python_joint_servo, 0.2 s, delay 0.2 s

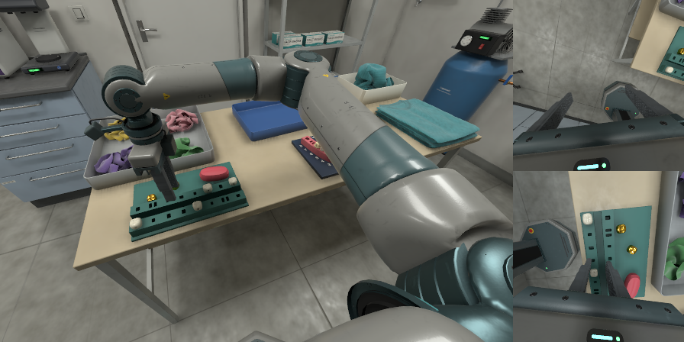R joints 96 18 -87 104 -84 93 17, 543 -4 110, 0 -1 -100, 94 -34 0, 35. L joints 117 71 -85 117 113 -113 70, 441 423 264, 0 0 -100, 33 -94 0, 128. Torso joints 629. Base. Head -28 44. Camera 128 -36 518, 64 -34 -69, -46 -89 0
right.servo_j([1.677, 0.308, -1.525, 1.815, -1.458, 1.626, 0.290])
right.gripper.move(0.035)
left.servo_j([2.035, 1.247, -1.476, 2.034, 1.964, -1.974, 1.213])
left.gripper.move(0.128)
torso.move(0.629)
base.move(0.000, 0.000, 0.000)
head.move(-0.481, 0.764)

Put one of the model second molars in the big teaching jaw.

right.servo_j([1.659, 0.085, -1.525, 1.647, -1.485, 1.614, 0.135])
left.servo_j([2.035, 1.246, -1.476, 2.035, 1.966, -1.974, 1.216])
head.move(-0.480, 0.763)
